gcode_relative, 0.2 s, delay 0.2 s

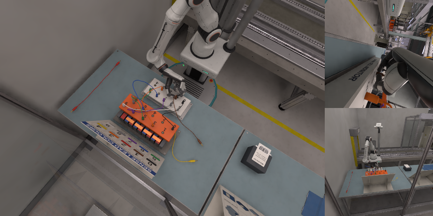R 476 36 53, 73 49 -47, -55 83 2, 0, tips 21 51 155, 26 80 158, 9 64 89, -14 61 79, -32 59 72. Base. Camera 943 160 1113, -32 -14 -94, -53 85 5

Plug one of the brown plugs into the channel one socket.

G91 G1 X-0.3 Y-0.9 Z1.0 A0.0 B0.0 C0.0 S15.9
M100 (thumb) 2.1 -3.5 -0.5
M100 (index) -0.7 7.3 -1.8
M100 (middle) 0.0 -0.3 5.8
M100 (ring) 0.1 -2.7 6.2
M100 (little) 0.3 -1.8 4.5
